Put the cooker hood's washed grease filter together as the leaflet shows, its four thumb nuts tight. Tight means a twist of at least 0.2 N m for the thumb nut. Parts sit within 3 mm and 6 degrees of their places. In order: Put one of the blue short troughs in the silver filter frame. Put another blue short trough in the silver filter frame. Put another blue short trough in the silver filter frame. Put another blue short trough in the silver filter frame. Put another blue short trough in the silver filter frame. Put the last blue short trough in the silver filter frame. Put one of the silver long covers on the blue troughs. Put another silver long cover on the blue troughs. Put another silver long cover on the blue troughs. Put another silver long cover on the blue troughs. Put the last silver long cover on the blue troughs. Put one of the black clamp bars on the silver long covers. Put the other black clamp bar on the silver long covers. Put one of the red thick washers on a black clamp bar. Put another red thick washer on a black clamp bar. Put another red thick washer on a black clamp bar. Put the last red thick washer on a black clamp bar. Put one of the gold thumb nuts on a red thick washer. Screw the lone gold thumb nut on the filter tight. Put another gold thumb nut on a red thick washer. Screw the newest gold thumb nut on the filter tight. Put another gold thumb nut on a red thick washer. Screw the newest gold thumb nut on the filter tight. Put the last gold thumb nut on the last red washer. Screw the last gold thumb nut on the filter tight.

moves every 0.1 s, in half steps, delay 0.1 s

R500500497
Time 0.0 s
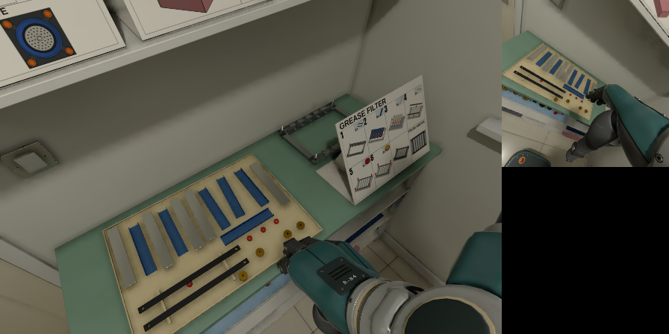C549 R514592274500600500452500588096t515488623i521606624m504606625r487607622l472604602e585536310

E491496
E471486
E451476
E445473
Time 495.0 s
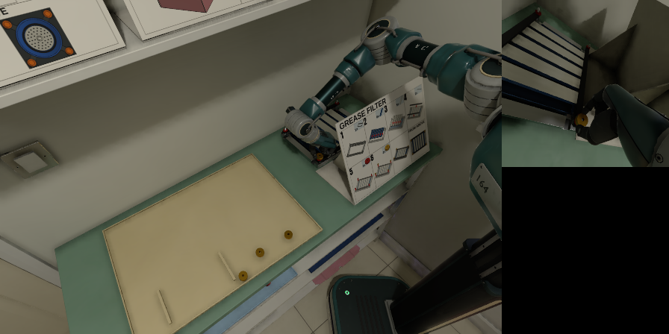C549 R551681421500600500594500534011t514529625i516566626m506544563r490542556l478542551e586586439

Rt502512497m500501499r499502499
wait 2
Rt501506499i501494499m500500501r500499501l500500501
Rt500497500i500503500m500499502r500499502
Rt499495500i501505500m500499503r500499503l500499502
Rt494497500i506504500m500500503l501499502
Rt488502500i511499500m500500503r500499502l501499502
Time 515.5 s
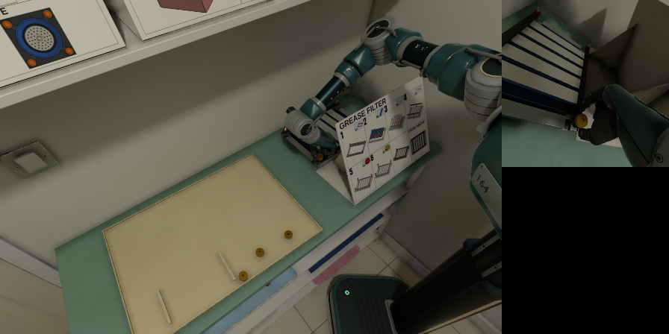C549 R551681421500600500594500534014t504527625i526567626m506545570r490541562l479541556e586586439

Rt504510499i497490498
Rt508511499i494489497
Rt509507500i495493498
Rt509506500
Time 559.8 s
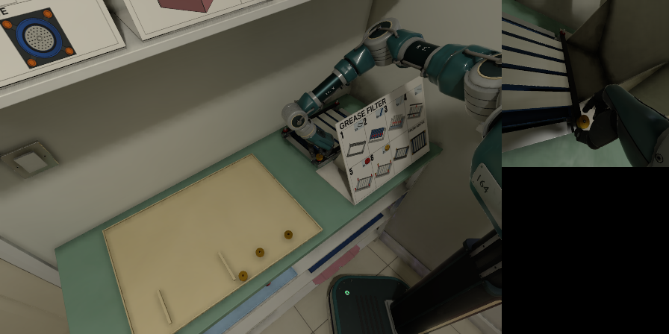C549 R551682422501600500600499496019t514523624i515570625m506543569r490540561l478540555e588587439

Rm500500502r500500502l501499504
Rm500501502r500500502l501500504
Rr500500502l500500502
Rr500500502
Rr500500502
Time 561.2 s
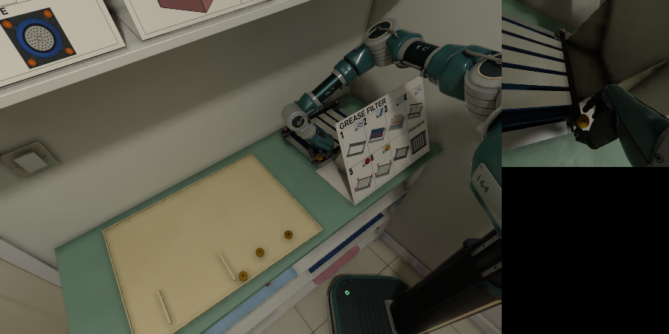C549 R551682422501600500600499496020t515522624i516571625m506544574r490540566l479539560e587588439

R502502498
hold
hold
Rt500504500i500495500
hold
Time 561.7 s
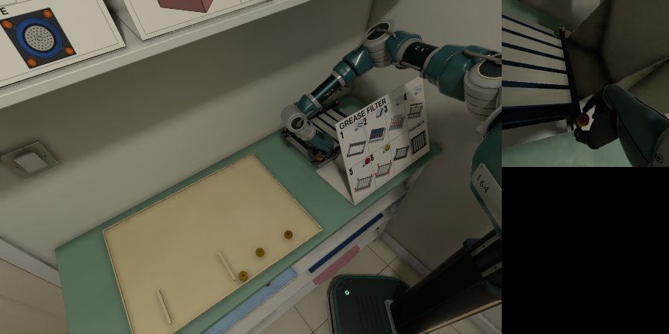C549 R551683421501600500600499496020t515522624i516571625m506544574r490540566l479539560e587588439

Rt500504500i500495500
Rt500503500i500495500
Rt500503500i500497500
Rt500503500i500500499
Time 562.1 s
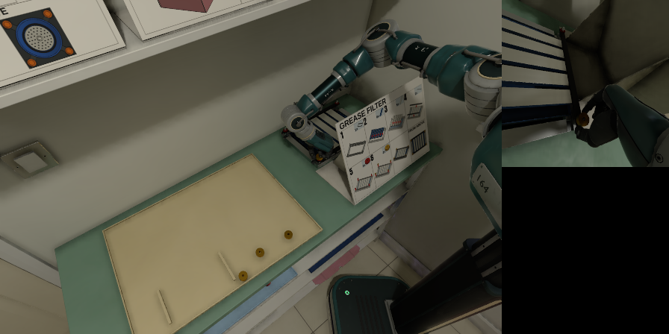C549 R551683421501600500600499496013t515527624i516566626m506544574r490540566l479539560e587588439

Rt500504500
Rt500505499i500491498
Rt501515495i502479494m500500498r500501498l500501498
Rt502525490i505470488m500500497r500500497l501500497
Rt503528489i506469487m500500497l501501497
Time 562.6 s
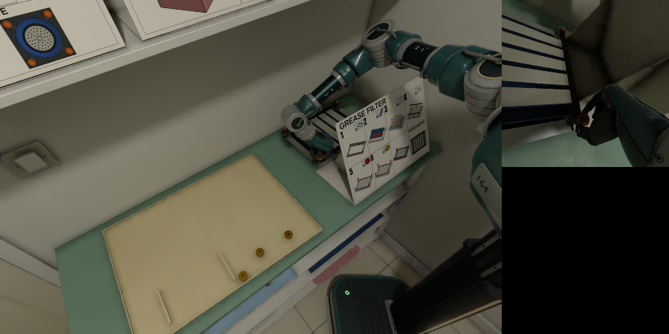C549 R551683421501600500600499496010t515530624i515565625m506544573r490540565l479539559e587588439

Rm500500497r500500497l501501497
Rm500500497r500500497
Rm500500497l500500498
Rm500500497r500500497l500500498
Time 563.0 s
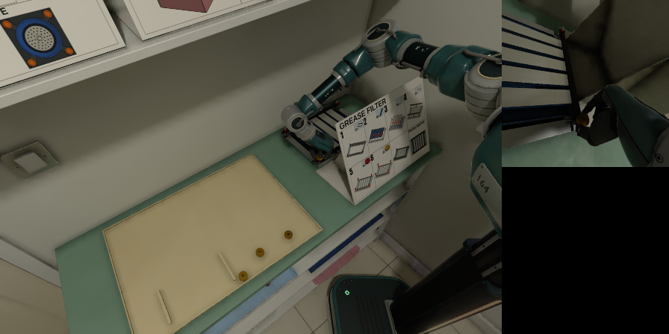C549 R551683421501600500600499496009t516530624i515563625m506544569r490540561l479540555e587588439

hold
Rm500500497r500501497l500501498
hold
Rm500500497l500501498
R502498498500502500500m500501498r499501499
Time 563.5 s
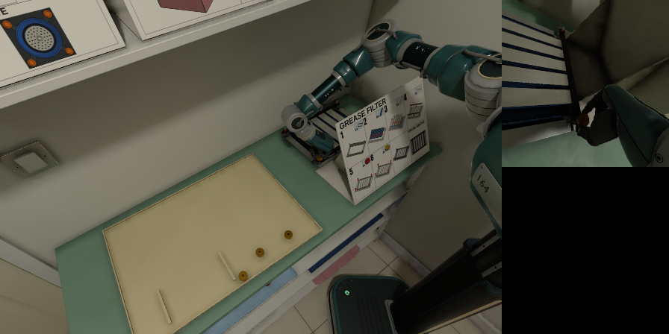C549 R551683421501600500600499496009t516530624i515564625m506544565r490541558l479541552e587588439

R502498498500506500500
R502498498500508500500
R502498496500510502500t502528489m500500499r500501499
R502498496500510502500
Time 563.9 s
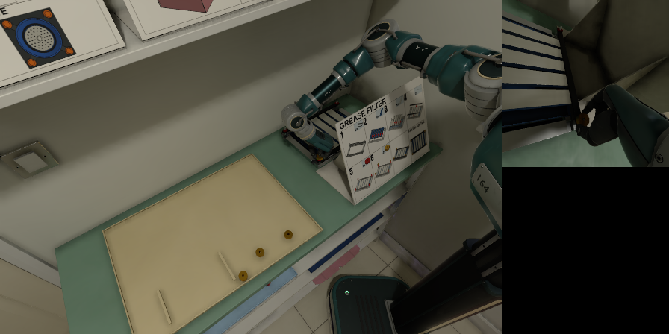C549 R551683421501600500600499492009t515530624i515563625m506545563r490542557l478541551e587588439

R502498496500508500500
R500498496500508500500
R502498496500510500500
R502498496500510500500
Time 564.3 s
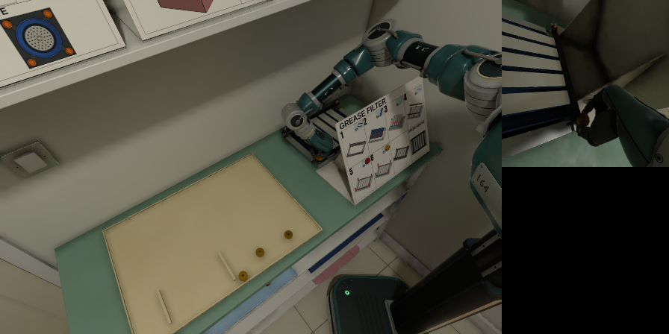C549 R551683421501600500599499486009t514530624i515563625m506545562r490542556l478541551e588588439

R502498496500510500500
R502498496500510500500t506529488r500501500
R502500496500510500500
R502500496500510500500
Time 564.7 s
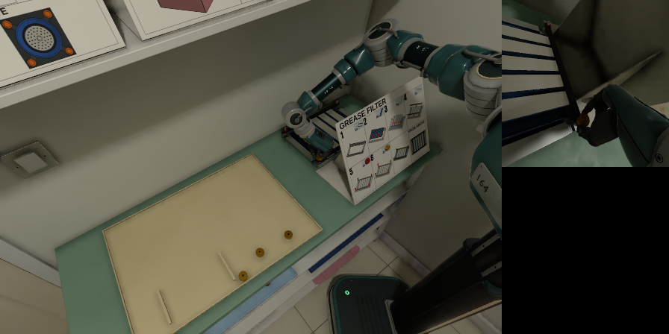C549 R551683422501600500598499478009t513530624i515563625m506545562r490542556l478541551e588588439

R502498496500510502500
R502498496500510502500
R502498494500510500500
R502500494500508500500
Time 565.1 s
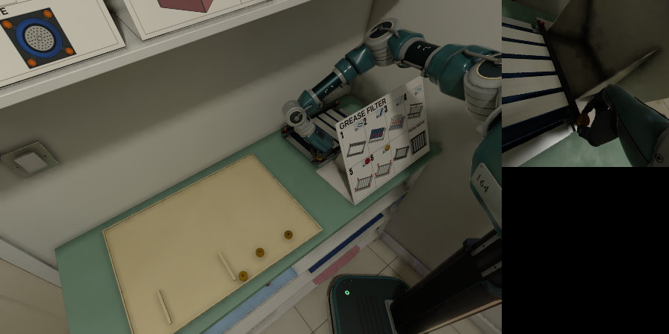C549 R551683422501600500596499472009t512530624i515563625m506545562r490543556l478541551e589588439

R500500494500506500500
Rt509529488
R500498494500504500500
hold
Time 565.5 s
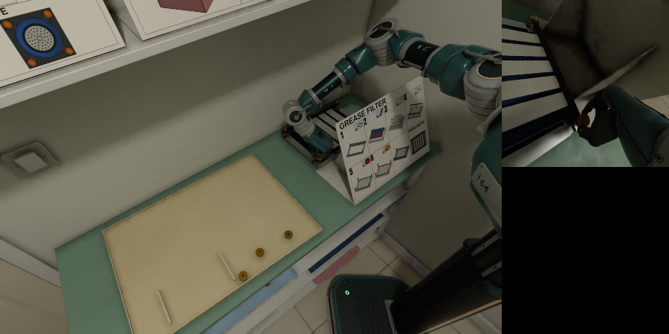C549 R551683422501600500595499468009t511530624i515563625m506545562r490543556l478541551e589588439

R502498496498504500500
R502498496498506502500
hold
R500498496500504500500
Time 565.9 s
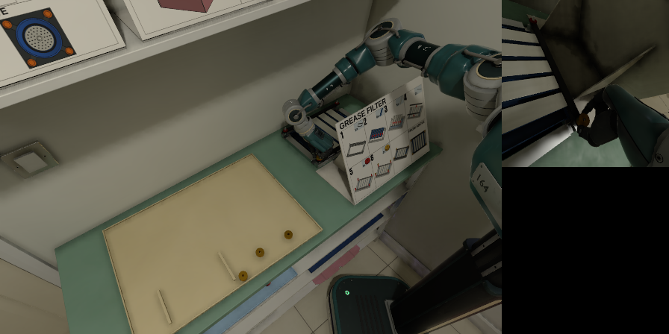C549 R551683421501600500594499465009t512530624i515563625m506545562r490543556l478541551e589588439

R500498496500504500500t510530488i505472488
R500498496500504500500
R500498496500504500500
R500498496500506500500
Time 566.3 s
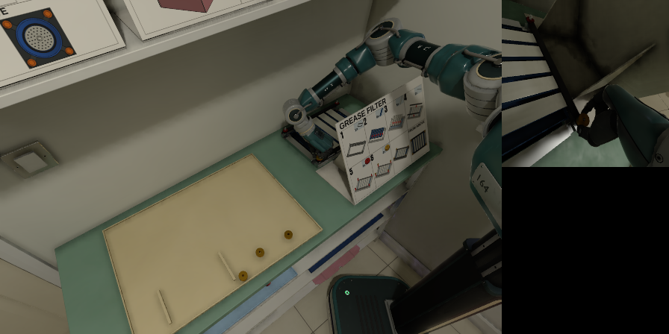C549 R551683421501600500593499464009t513530624i517563625m506545562r490543556l478541551e589588439

R500498498500508502500
R500498498500510502500
R500498498500510502500
R500498498500510500500t511530488
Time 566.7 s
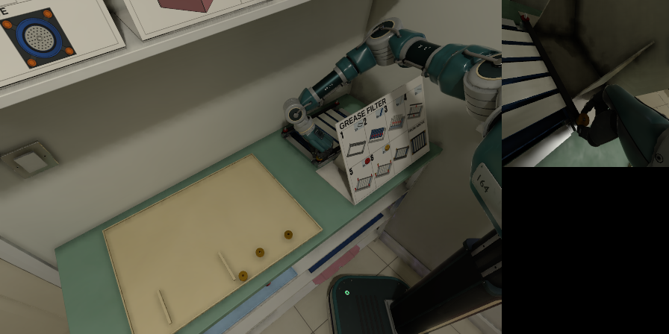C549 R551683421501600500591499459009t513530624i517563625m506545562r490543556l478541551e590587439

R500498498500508500500
hold
R500498498500504502500
hold
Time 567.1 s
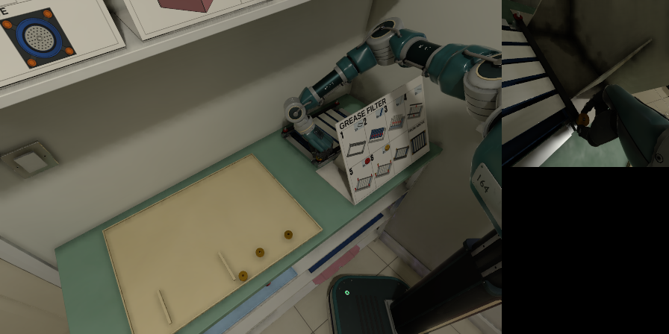C549 R551683421501600499589499455009t513530624i517563625m506545562r490543556l478541551e590587440

R500498498500504500500t512530488
R500498498502506500500
hold
R502498498500504502500
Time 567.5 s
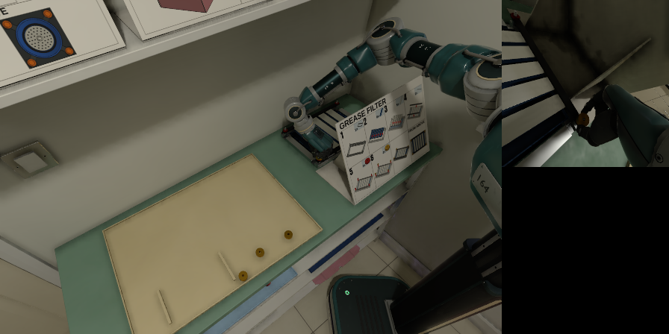C549 R551683421501600500588499453009t513530624i517563625m506545562r490543556l478541551e590587440

R502498498500504502500
R500498498500506500500
Rt512530487
R500498498500504500500
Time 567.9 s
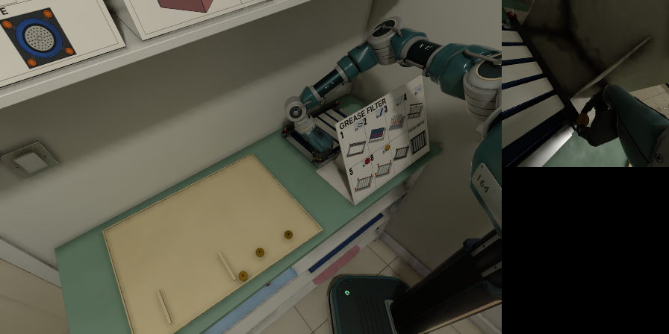C549 R551683421501600500587499451009t514530624i517563625m506545562r490543556l478541551e591587440

R502498498500504502500
R502498500500504502500
R502498500500504500500
R502498500502506500500
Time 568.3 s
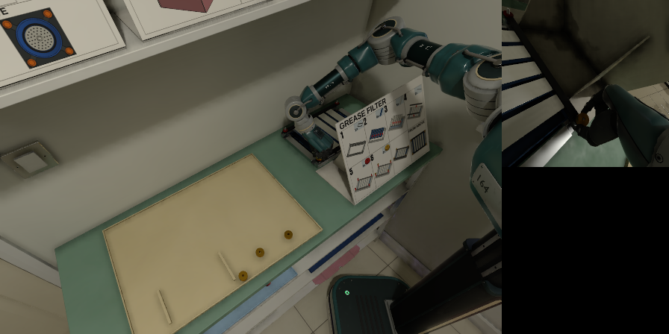C549 R551683421501600499586499449009t515530624i517563625m506545562r490543556l478541551e591587440

hold
R502498500500504500500
R502498500500504500500
R502498498500506500500t513530487
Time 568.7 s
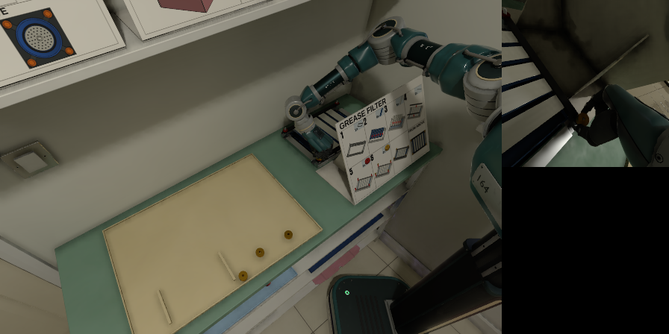C549 R551683421501600500585499447009t515530624i517563626m506545562r490543556l478541551e591587440

hold
R502498500500504500500
R502500500500504500500
R502500500500506502500
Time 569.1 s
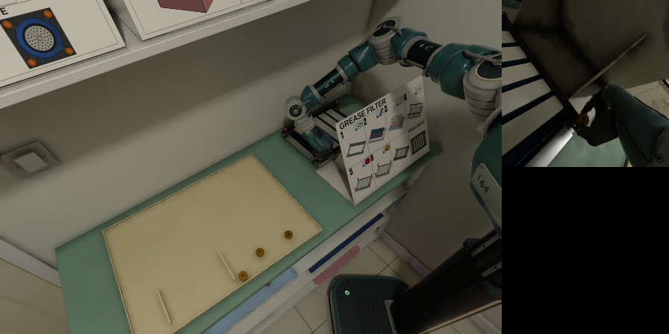C549 R551683421501600499584499445009t516530624i517564626m506545562r490543556l478541551e591587440

hold
R502498500502504500500
R502498500502506500500
hold
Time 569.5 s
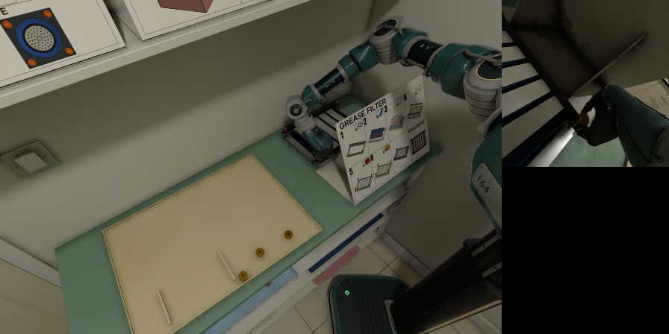C549 R551683421501600499582499443009t516530624i517564626m506545562r490543556l478541551e592587440

R502500498500504500500
R502500498500506500500
R502498498500510500500
R502498500500512500500
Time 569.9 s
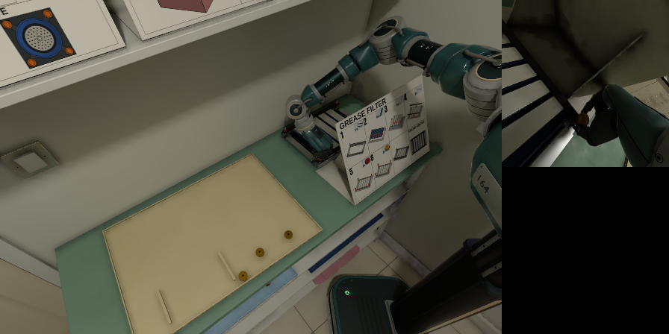C549 R551683421501600500581499441009t517530624i517564626m506545562r490543556l478541551e592587440

R502500500500510500500
R502500498500510502500
R502500498500512502500
R502500498500512500500
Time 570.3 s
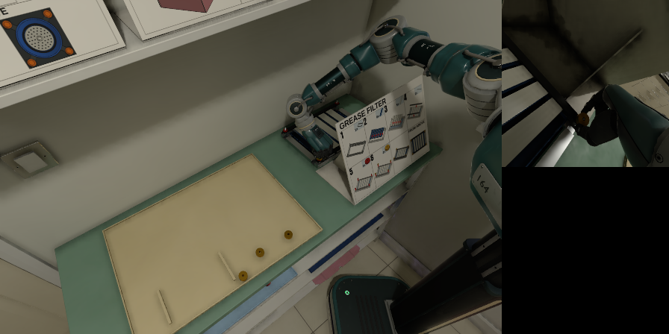C549 R551683421501600499577499436009t517530624i517564626m506545562r490543556l478541551e593586440

R502500498500512500500
R502500498500510500500
R502498498500510500500
R502498498502510500500
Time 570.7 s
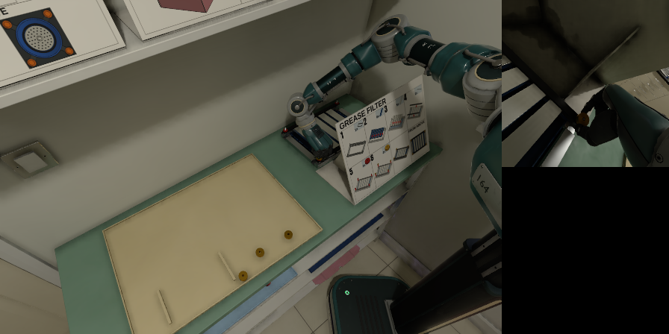C549 R551683421501600499572499431009t517530624i517563626m506545562r490543556l478541551e594586441

hold
R502498498500500500500
hold
hold
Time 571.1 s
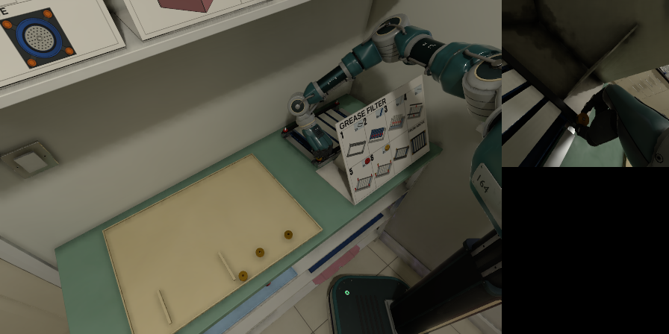C549 R551683421501600500570499429009t517530624i517563626m506545562r490543556l478541551e594586441

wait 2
Rt510528488i503472488
Rt506514496i501486496
Rt500499500i499500500
Ri499501500
Rt501499500i500501500
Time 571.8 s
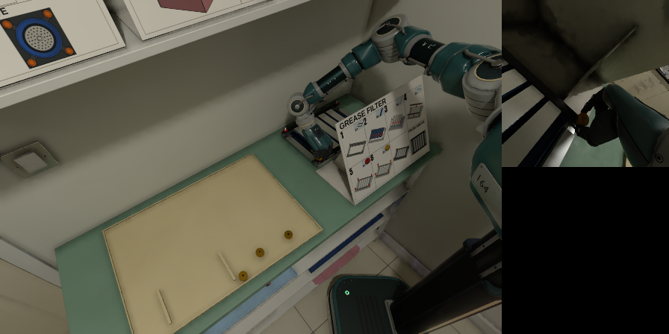C549 R551683421501600499570499429012t516528624i517565626m506545562r490543556l478541551e594586441

Rt501499500i500502500
Rt501497500i500503500
Rt500492500i499508499m500499505r500500503l500498502
Rt499493500i498506499m500498507r500500504l500498505
Rt499496500m500499509r500499504l501498505
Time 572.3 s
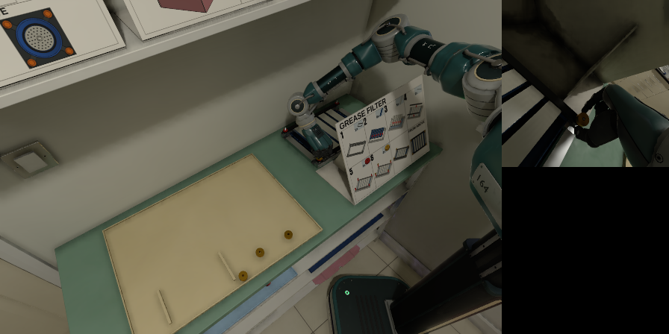C549 R551683421501600499570499428017t516524624i517569626m506544563r490543557l478541551e594586441

Ri499501500m500500506r500496505l500500503
Rm500501504r500497504l500500502
Rm500500503r500498503l500500502
R502498498r500500502
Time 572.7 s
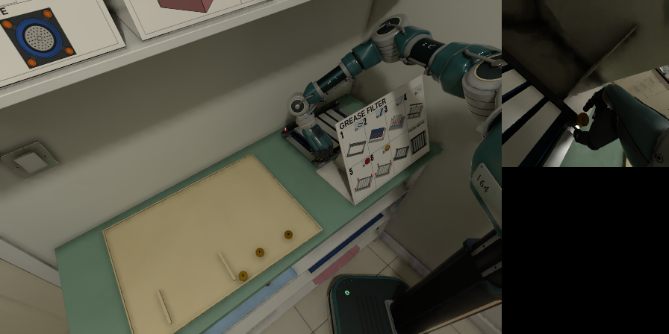C549 R551683421501600499570499428023t516520624i515573625m506543572r490540563l478539556e594586441

Rl501500502
Rr500501501
Rr500501501
Rl500500501
R502494498
R502486496
R502478496500498500500
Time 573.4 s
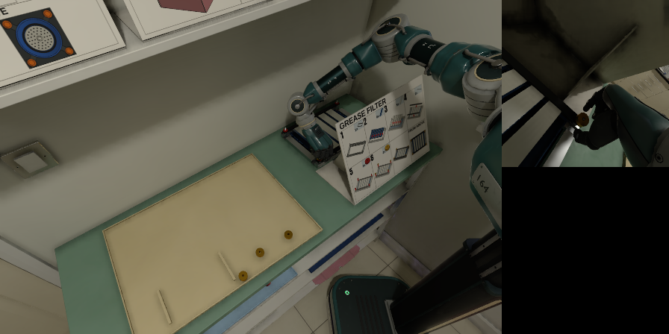C549 R551682421501600499570499428023t516520624i515573625m506543574r490540566l479539559e594586441

R502472496500494500500
R498472496500486500500
R492478498500476502500
R490482498500468502500
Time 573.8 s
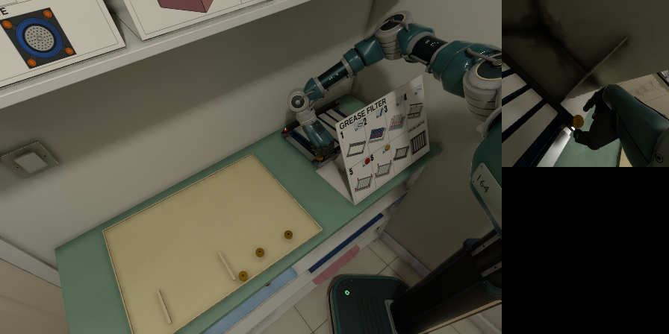C549 R551677421501600499573499432023t516520624i515573625m506543574r490540566l479539560e595584441

R490484498502466500500
R492484498502466500500
R494484498500468502500
R496486498500474502500
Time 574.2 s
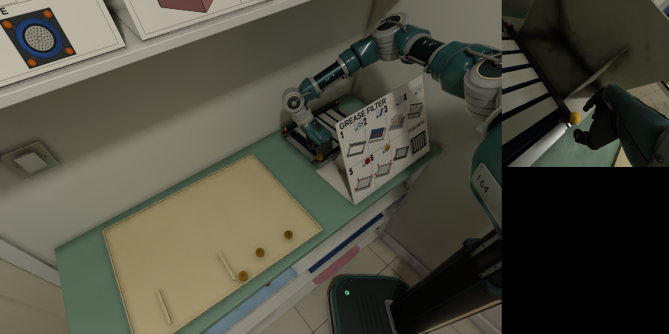C549 R548674421500600500587500451023t516520624i515573625m506543574r490540566l479539560e592585440

R496492498502482500500
R498496498502488500500
R500498496500496500500
hold
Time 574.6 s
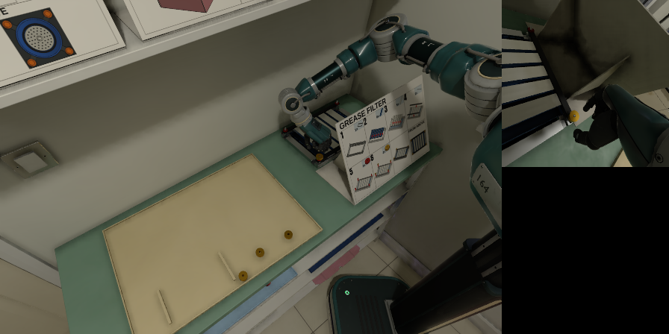C549 R547672421500600500594501465023t516520624i515573625m506543574r490540566l479539560e591585440

R504498498
hold
hold
R496500496500494500500t500499500i500501500
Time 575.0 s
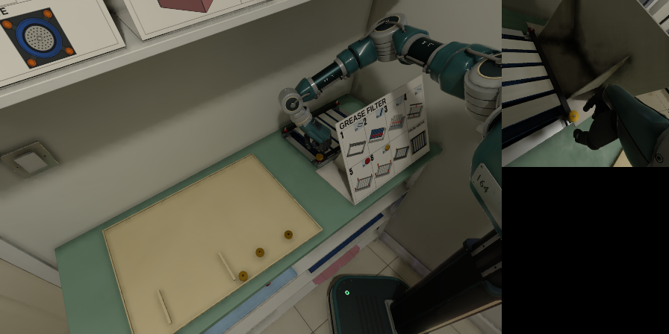C549 R547672421500600500594500465023t516520624i515573625m506543574r490540566l479539560e591585440

R486500496500486500500
R474498494500476500500
R464498493500468500500
R460498491502466500500
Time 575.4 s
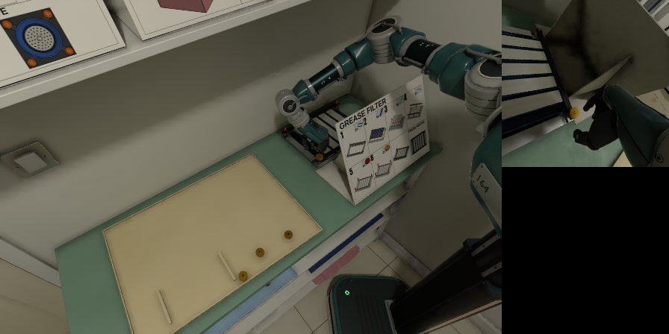C549 R544672421500600500597500474024t515519624i515574625m506543574r490540566l479539560e588586439

R460498489502466500500
R462498487500464500500
R464498485500464500500
R466500481502466500500
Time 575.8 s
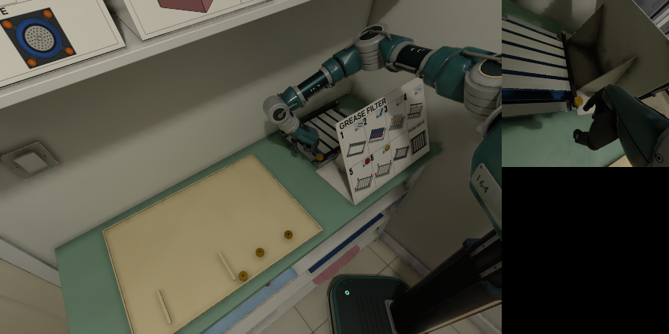C549 R535672419500600500600500500024t515519624i515574625m506543574r490540566l479539560e579589436

R468502477502466500500
R469502473500466500500e464502481
R469500471500466502500
R469498469500466502500
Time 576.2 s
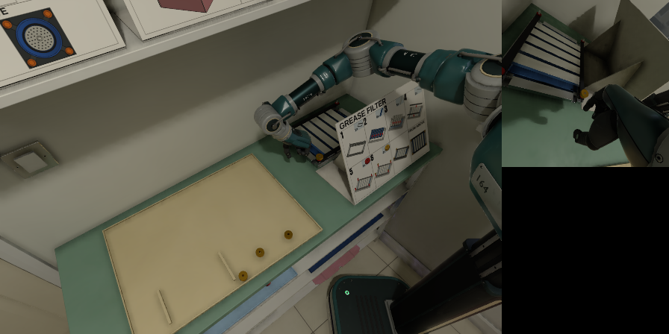C549 R528672415501600500597499525024t515519624i515574625m506543574r490540566l479539560e571591432

R469500469500464500500
R469500469500464500500
R471502469500466500500
R471500471500466502500
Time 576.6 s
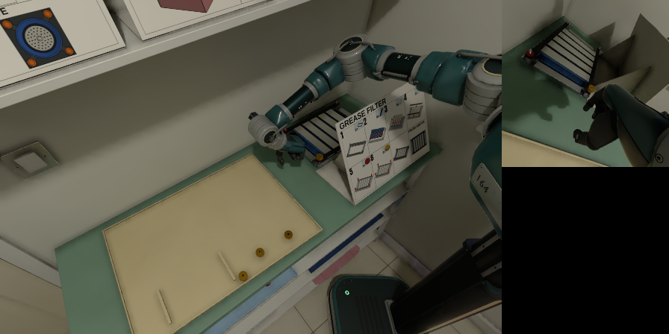C549 R520673409500600500587500550024t515519624i515574625m506543574r490540566l479539560e564592427

R473500470500466502500
R475500468502466500500
R477500464502466500500
R485502456500466500500
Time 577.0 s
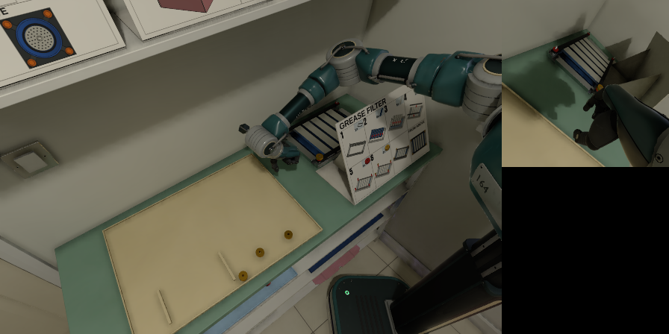C549 R514673403500600500572500570024t515519624i515574625m506543574r490540566l479539560e559593423

R495502450500464500500
R503502446500464502500
R507504446500466502500
R509506444500466500500
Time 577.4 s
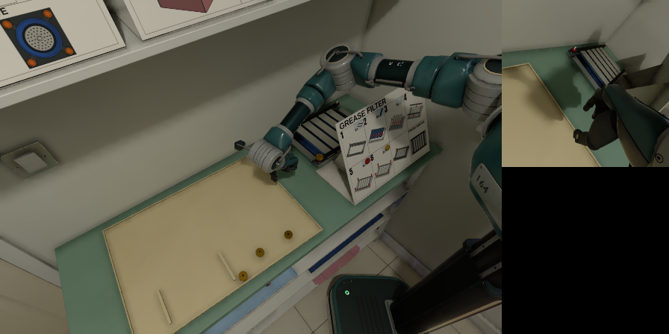C549 R512674393500600500551500586024t515519624i515574625m506543574r490540566l479539560e555593420

R509506442500466500500
R507504442500466500500
R509502444500466500500
R507502444500466500500
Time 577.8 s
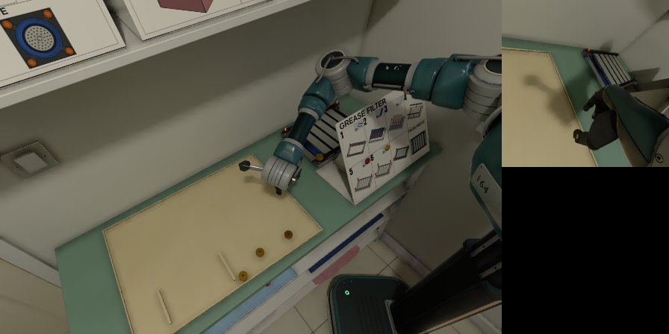C549 R513675381500600500528500596024t515519624i515574625m506543574r490540566l479539560e551595416

R507504444500466500500
R509504442500466500500
R509502442500464500500
R509504444500464500500
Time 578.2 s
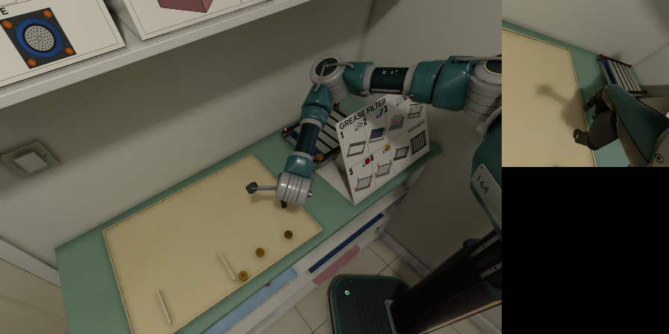C549 R514676369500600500503500600024t515519624i515574625m506543574r490540566l479539560e547596410

R509506444500466500500
R509508444500466500500
R507508444500466500500
R507518446500472500500
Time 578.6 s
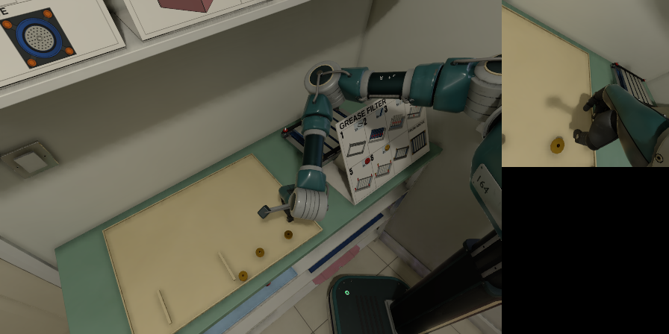C549 R516677358500600500477500597024t515519624i515574625m506543574r490540566l479539560e543597404

R507528450498480502500
R505532464498488502500
R502528478500496500500
R502518490
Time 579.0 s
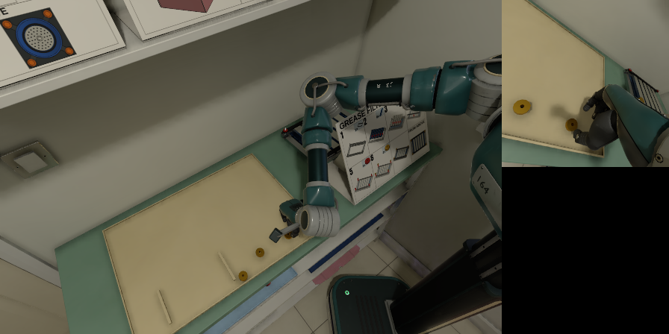C549 R517682348500600500462500592024t515519624i515574625m506543574r490540566l479539560e540601397

hold
hold
hold
R500504498
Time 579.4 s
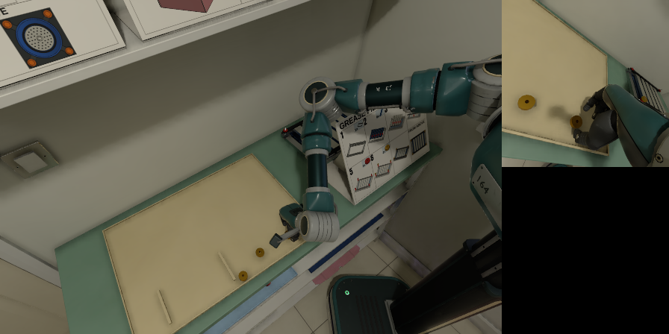C549 R517685347500600500461500592024t515519624i515574625m506543574r490540566l479539560e540602396

R500510498
R500516498
R500518498
R502518498
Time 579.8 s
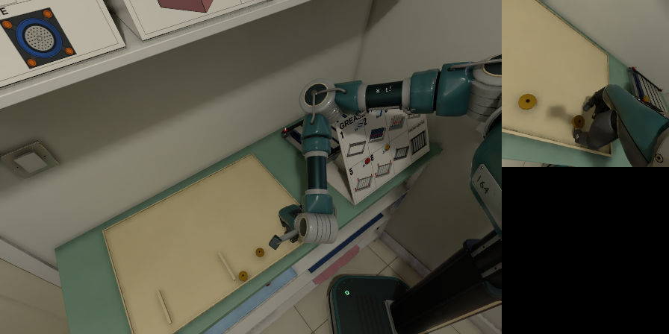C549 R516687347500600500462500592024t515519624i515574625m506543574r490540566l479539560e540603395

R502514498
R500508498
R500504498
hold
